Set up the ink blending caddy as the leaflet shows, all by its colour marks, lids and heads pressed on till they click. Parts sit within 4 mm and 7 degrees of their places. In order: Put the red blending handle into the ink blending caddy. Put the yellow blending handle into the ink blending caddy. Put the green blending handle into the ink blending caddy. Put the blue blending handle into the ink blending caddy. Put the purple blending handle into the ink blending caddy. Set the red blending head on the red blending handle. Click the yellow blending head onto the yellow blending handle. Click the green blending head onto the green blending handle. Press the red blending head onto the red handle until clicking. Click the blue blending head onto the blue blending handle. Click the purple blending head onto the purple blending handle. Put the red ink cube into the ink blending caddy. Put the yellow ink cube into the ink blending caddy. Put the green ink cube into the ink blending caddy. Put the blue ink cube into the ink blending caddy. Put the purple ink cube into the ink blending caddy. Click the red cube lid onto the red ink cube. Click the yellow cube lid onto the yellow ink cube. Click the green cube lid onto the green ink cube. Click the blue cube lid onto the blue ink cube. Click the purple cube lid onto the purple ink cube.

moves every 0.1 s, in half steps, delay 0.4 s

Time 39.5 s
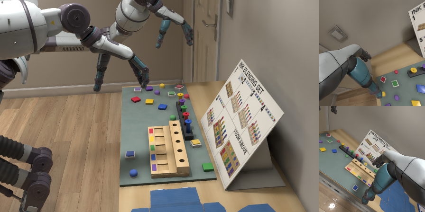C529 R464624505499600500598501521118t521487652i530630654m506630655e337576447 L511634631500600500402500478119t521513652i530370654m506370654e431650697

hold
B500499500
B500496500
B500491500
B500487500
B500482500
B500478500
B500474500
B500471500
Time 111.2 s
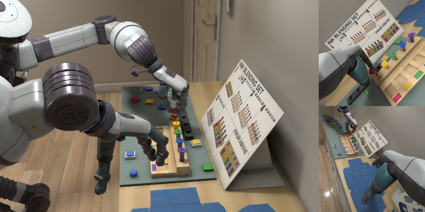C529 R479624397499600500574501567118t521486652i530630654m506630655e356601364 L509668540504600505403503524008t517463652i524425655m509444579e435622650

L501500502
hold
hold
hold
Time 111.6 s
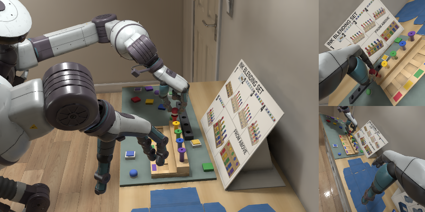C529 R479624397499600500574501567118t521486652i530630654m506630655e356601364 L508667540502600509403500524008t517463653i524425655m509444579e436620648

hold
hold
hold
hold
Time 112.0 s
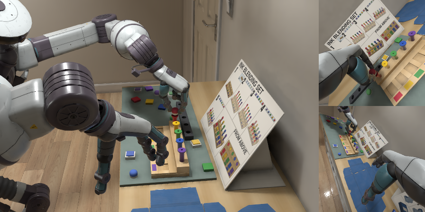C529 R479624397499600500574501567118t521486652i530630654m506630655e356601364 L509667540502600509403500524008t517463653i524425655m509444579e436620648

hold
L501502502501500502500
L503502500
L503502500503500500500
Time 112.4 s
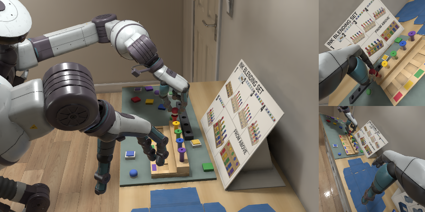C529 R479624397499600500574501567118t521486652i530630654m506630655e356601364 L509667540502600509403500524008t517463653i524425655m509444579e436620648

hold
hold
hold
L497498500503498503500t505472491
L497498500507498505500
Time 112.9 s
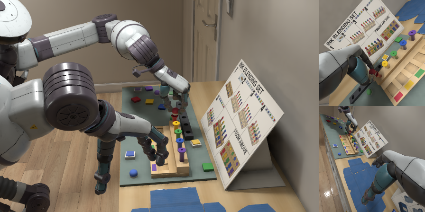C529 R479624397499600500574501567118t521486652i530630654m506630655e356601364 L509668540502599510403499524008t517463653i524425655m509444579e436620648

hold
hold
L500502500
L500508500
L500512500
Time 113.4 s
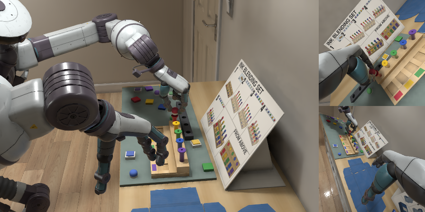C529 R479624397499600500574501567118t521486652i530630654m506630655e356601364 L509667540500599512403497523008t517463652i524425655m509444579e437619646

L500514500
L500518500
L500522500e500502500
L500524500
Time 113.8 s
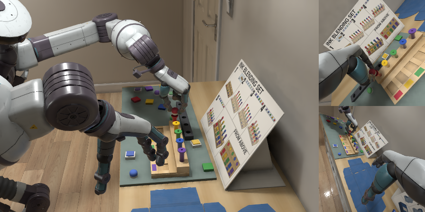C529 R479624397499600500574501567118t521486652i530630654m506630655e356601364 L509668540500599513403497523008t516463652i524425655m509444579e437618646

L500526500t509473492
hold
hold
L500520500
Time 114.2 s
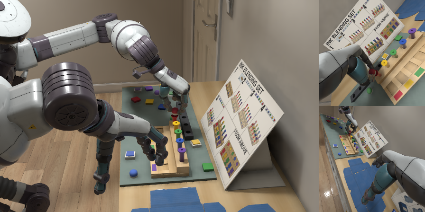C529 R478624397499600500574500567118t521486652i530630654m506630655e356601364 L509668540500599513403497523008t515463652i524425655m509444579e437619646

L500514500
L500510500
L500508500
L502508499504500502500
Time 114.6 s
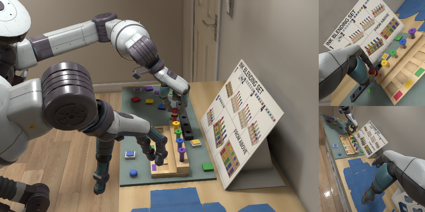C529 R478624397499600500574500567118t521486652i530630654m506630655e356601364 L509668540501599513403498523008t515463652i524425655m509444579e437618646

L500508497510500502500
L501508494513500503500
L501508494513500503500
hold
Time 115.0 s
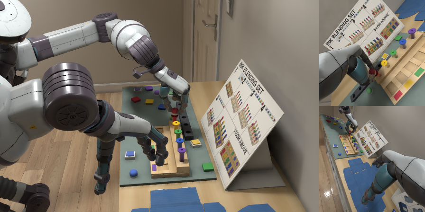C529 R479624397499600500574501567118t521486652i530630654m506630655e356601364 L509668540500599513403497523008t515463652i524425655m509444579e437618646

hold
L500508500
L500508500
hold
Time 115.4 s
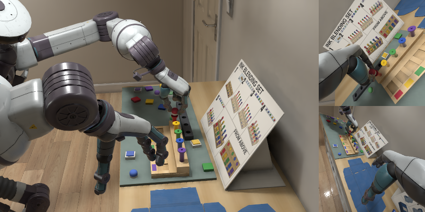C529 R479624397499600500574501567118t521486652i530630654m506630655e356601364 L509668539499598520403494522008t516463652i524425655m509444579e439616642

hold
hold
L500510500
L499510498
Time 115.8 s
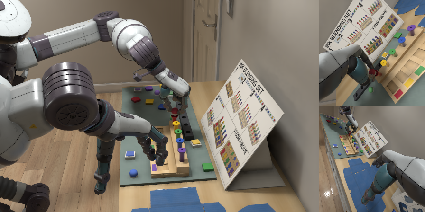C529 R479624397499600500574501567118t521486652i530630654m506630655e356601364 L509668539499598521403494522008t516463652i524425655m509444579e440615641

L497510497
hold
L500510497
L502510499
L503510500
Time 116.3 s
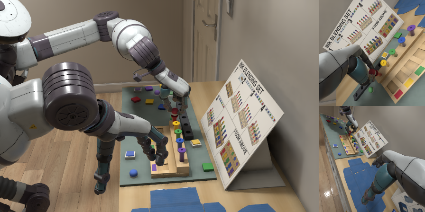C529 R478624397499600500574501567118t521486652i530630654m506630655e356601364 L508668539499598521403494522008t516463652i524425655m509444579e440615641

L504510502
L503510503
hold
L498510504
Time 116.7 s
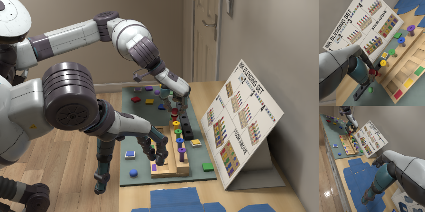C529 R478624397499600500574501567118t521486652i530630654m506630655e356601364 L509668539499598521403494522008t515463652i524425655m509444579e440615641

hold
L497510503
hold
L497510500
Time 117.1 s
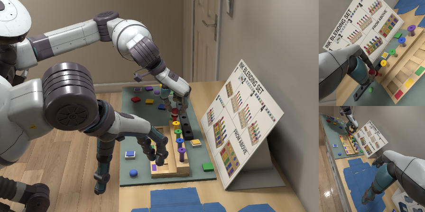C529 R478624397499600500574501567118t521486652i530630654m506630655e356601364 L509668539499598521403494522008t515463652i524425655m509444579e440615641

L497510500
L497510497
hold
L500510497
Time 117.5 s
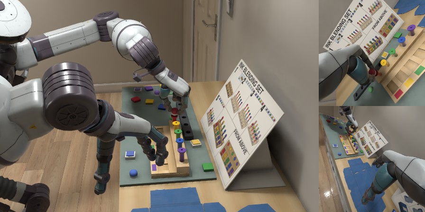C529 R479624397499600500574501567118t521486652i530630654m506630655e356601364 L508668539499598521403494522008t515463652i524425655m509444579e440616641

hold
L501510502
hold
hold
